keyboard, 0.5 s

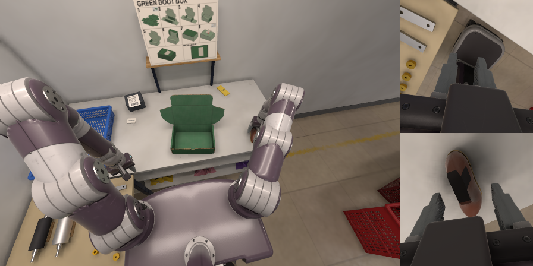R 360 790 517, -1 100 -1, 98 1 -20, 72. L -337 688 222, 0 100 0, 85 0 53, 28. Base. Head -11 57. Camera 835, 0 84 54, 100 0 0

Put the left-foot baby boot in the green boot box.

R> f29
